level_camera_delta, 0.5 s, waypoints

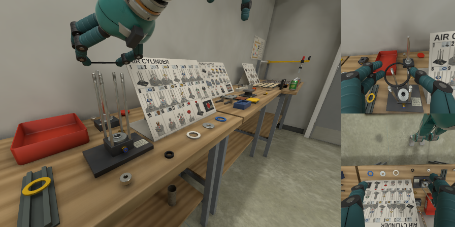R 130 -121 328, 0 100 0, -70 0 -72, 126, tips 0 -75 146, 12 74 147, -12 74 147. L -142 -16 310, -67 47 57, 70 16 69, 54, tips 0 33 146, 12 -41 147, -12 -36 147. Base. Head -46 20. Camera 235, 0 34 94, 100 0 0

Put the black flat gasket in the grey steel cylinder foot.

R500500500 L500506503503501503485t500497500i500499500m500505500 B500500500
